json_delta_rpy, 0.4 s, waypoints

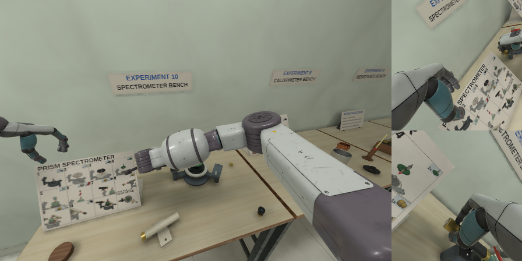R 744 109 1018, 29 -21 -93, 95 11 28, 10, tips 27 36 153, 25 76 154, 9 56 79. L 663 518 1207, 0 0 -100, -94 34 0, 52, tips 21 -22 153, 33 -94 154, 9 -95 154. Base. Head -9 29. Camera 145 -12 1556, 87 -13 -48, -15 -99 0

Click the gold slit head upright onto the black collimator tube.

{"right": {"position": {"x": -0.2, "y": 0.8, "z": -0.1}, "rotation": {"roll": 0.0, "pitch": 0.0, "yaw": -0.5}, "grip": 0.00, "thumb": {"thumb_x": -3.0, "thumb_y": 20.8, "thumb_z": -5.9}, "index": {"index_x": 2.5, "index_y": -22.0, "index_z": -8.1}, "middle": {"middle_x": 0.0, "middle_y": 0.1, "middle_z": 0.0}}, "left": {"position": {"x": -0.5, "y": -1.3, "z": 0.6}, "rotation": {"roll": 0.1, "pitch": 0.0, "yaw": 0.0}, "thumb": {"thumb_x": -0.2, "thumb_y": 0.6, "thumb_z": -0.2}, "middle": {"middle_x": 0.3, "middle_y": -0.6, "middle_z": 0.2}}, "base": {"forward": 0.0, "left": 0.1, "turn_left": -0.1}, "head": {"pan": -0.1, "tilt": 0.0}}
